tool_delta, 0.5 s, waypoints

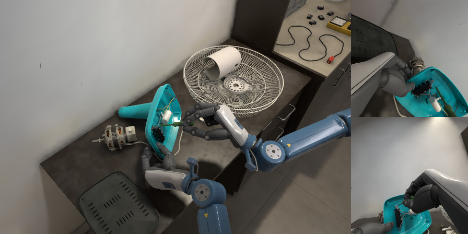R 53 705 588, -92 35 19, -14 -74 66, 0, tips 23 53 177, 32 69 175, 7 80 177, -14 61 79, -31 60 72. L -60 821 570, -20 18 96, 91 -32 25, 2, tips 22 -55 175, 33 -79 177, 8 -78 177, -14 -61 79, -31 -59 73. Camera 1636, 1 75 66, 100 -2 0

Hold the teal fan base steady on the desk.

R499495500499502374500t500519493i500497499m500485492r500500500l501500500 L500500500500500500498t502489497i500503499m500511495r500500500l500500500
